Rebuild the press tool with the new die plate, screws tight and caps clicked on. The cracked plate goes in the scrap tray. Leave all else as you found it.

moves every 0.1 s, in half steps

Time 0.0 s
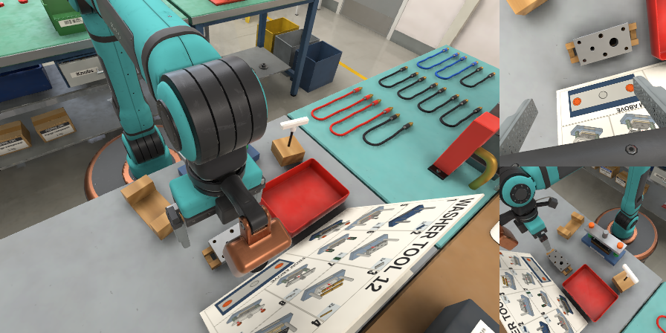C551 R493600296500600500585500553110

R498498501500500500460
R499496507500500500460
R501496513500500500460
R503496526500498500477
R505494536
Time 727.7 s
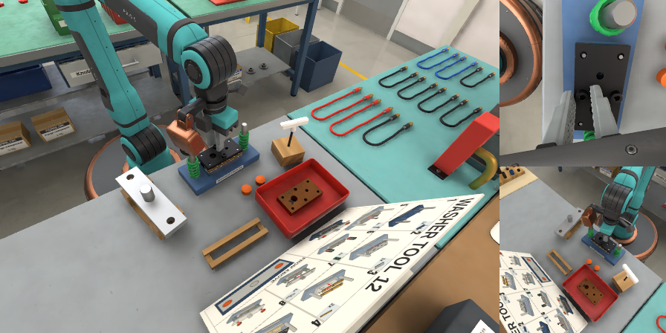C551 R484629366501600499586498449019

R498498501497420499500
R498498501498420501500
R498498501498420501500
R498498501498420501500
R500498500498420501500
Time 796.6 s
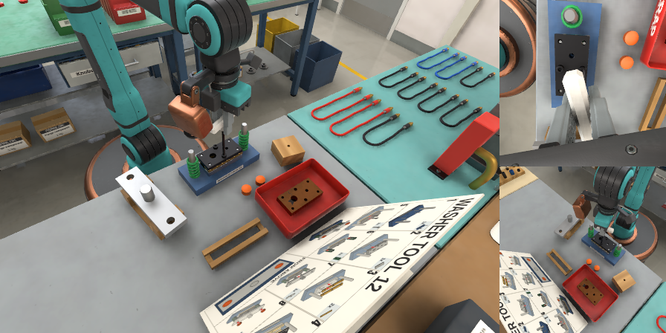C551 R490607359500600500583500445015

R499502503498508501500
hold
R498502501500506500500
hold
hold
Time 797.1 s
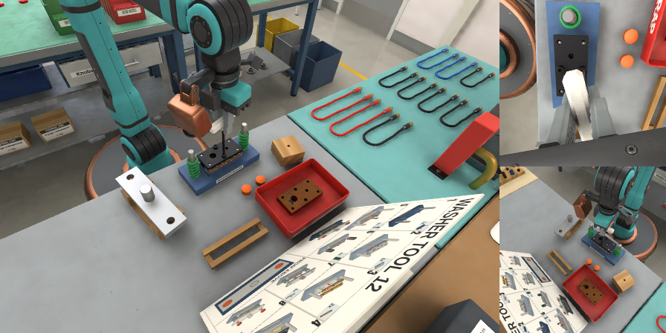C551 R490607359500600500582500442015

hold
R498502501500504500500
R498502501500508500500
R498502501500510500500
R498502501500512500500
hold
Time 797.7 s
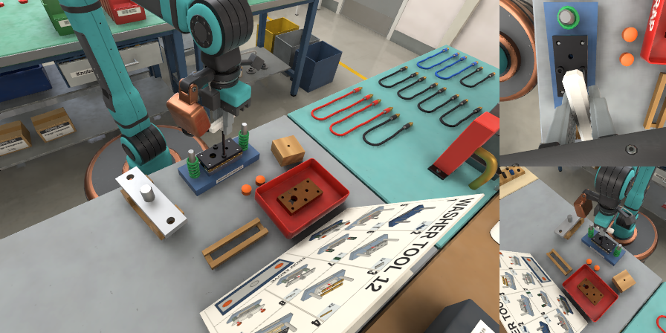C551 R490607359500600499579500439015

hold
hold
R498502501502506499500
R498502501502508499500
R498502501502512499500
R498502501500512500500
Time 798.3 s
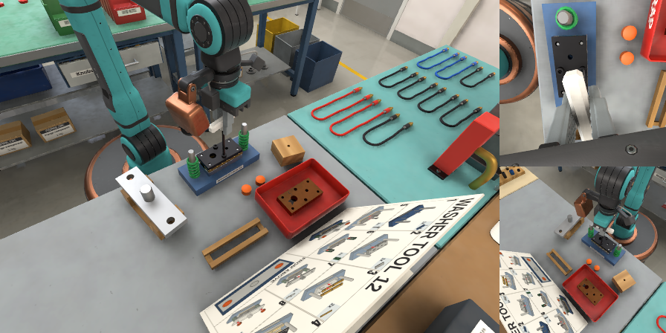C551 R490607359500600499577500437015

hold
hold
hold
R498502501501506497500
R498502501501510497500
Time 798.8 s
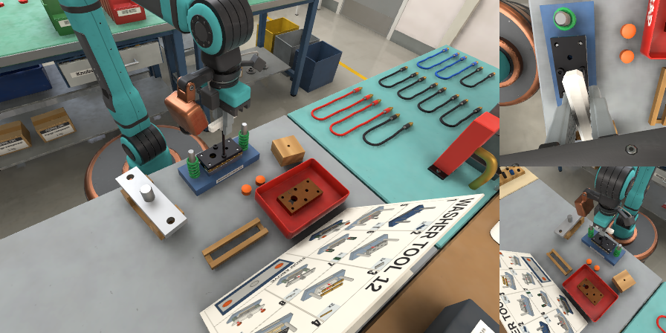C551 R490607359500600499575500434015

R498502501502512499500
R498502501502512499500
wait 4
R498502501500502500500
hold
hold
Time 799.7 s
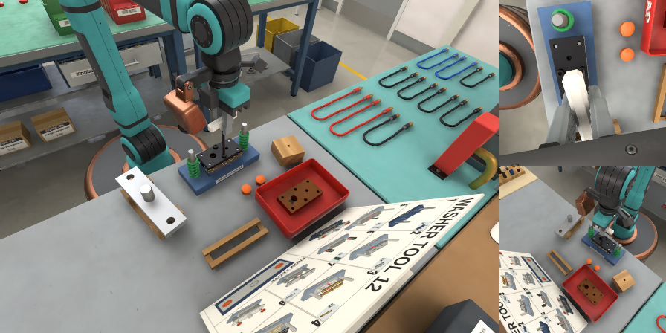C551 R490607359500600499572500431015

R497502499502500499500
hold
hold
R498500501500500500500
hold
R498500501500498500500
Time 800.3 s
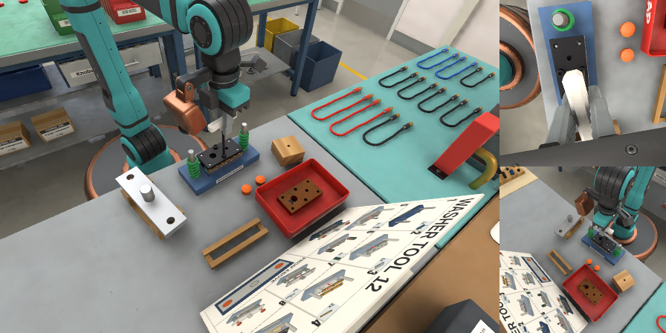C551 R490607359500600500573500431015

hold
hold
R498500501498498501500
hold
hold
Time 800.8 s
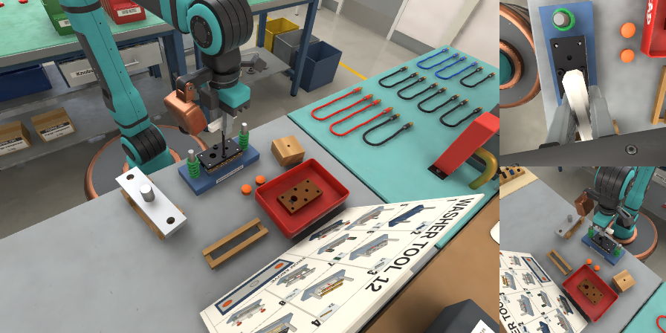C551 R490607359500600500574500433015

R498500501499498498500
hold
hold
R498500501498498501500
hold
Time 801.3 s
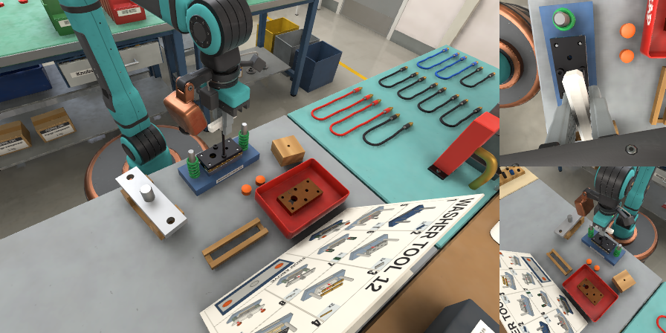C551 R490607359500600500575500433015

R498500501498496501500
hold
hold
R498500501500498500500
hold
R498500501500498500500
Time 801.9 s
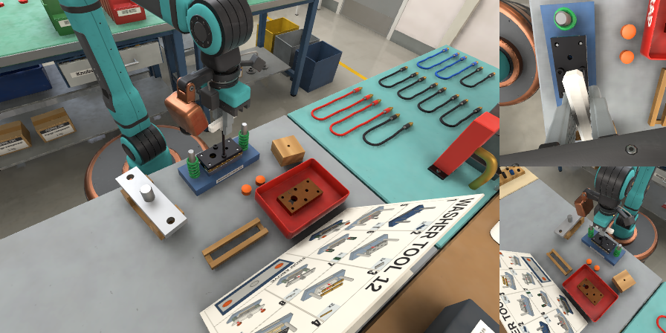C551 R490607359500600500576500435015

R498498501
R498498501500498500500
hold
R498498501498498501500
R498498501498498501500
R498496501
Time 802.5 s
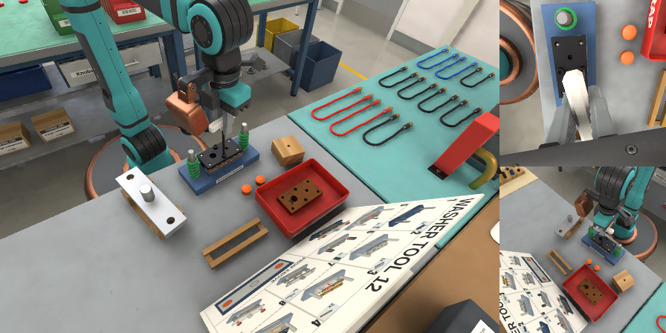C551 R490607359500600499577500436015

R498492501500498500500
R498488501
R498484501
R497482502497498499500
R496486505499496498500
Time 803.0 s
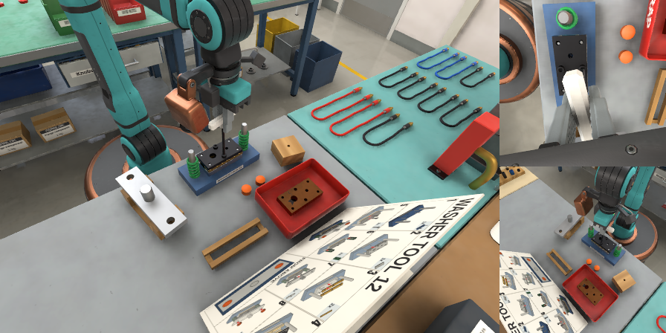C551 R490604359500600499578500437015

R493492508500492500500
R493496511500490500500
R491498512500488500500
R489496513500486500500
R487496514500486500500
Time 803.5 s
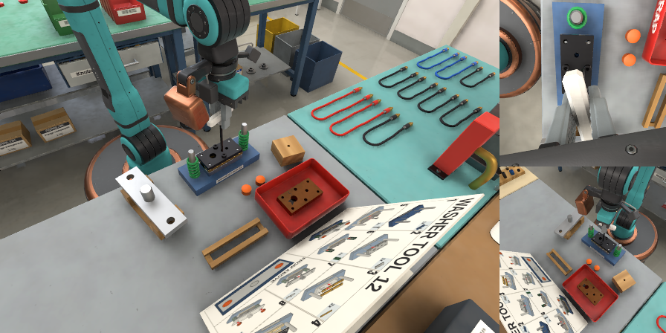C551 R489604361500600499582500443015

R487498514500486500500
R487498514500486500500
R489498513500486500500
R489498513500486500500
R489498513500486500500
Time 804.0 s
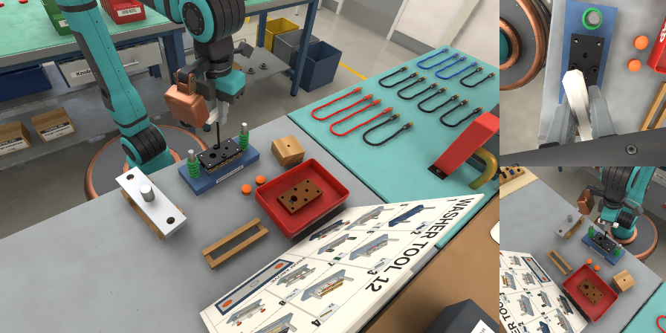C551 R487604364500600499588500452015

R487498514500486500500
R489496513500486500500
R489498513500486500500
R492498509500488500500
R492500509
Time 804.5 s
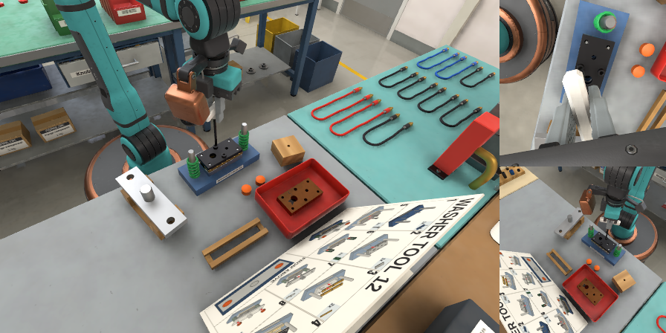C551 R485604366500600499592500460015

R494502506500496500500
R498506504
R499506503
hold
hold
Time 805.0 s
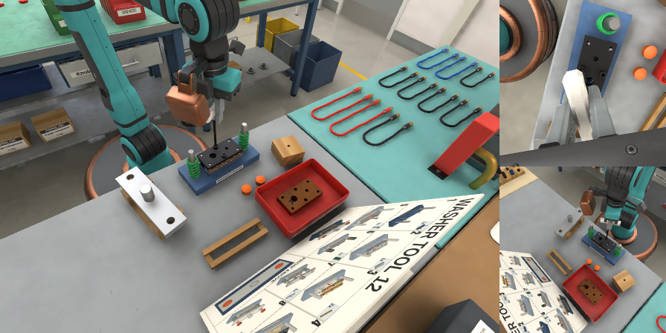C551 R484605366500600499592500462015

hold
R497498502
hold
R497500502
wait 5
R498500501
hold
hold
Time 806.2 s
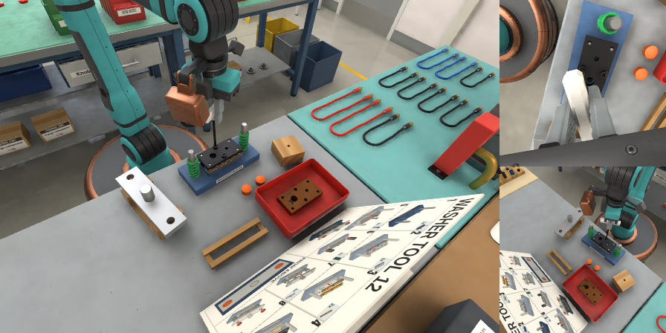C551 R484606367500600499592500462015

hold
R498502501
R498504501
hold
R498504501
hold
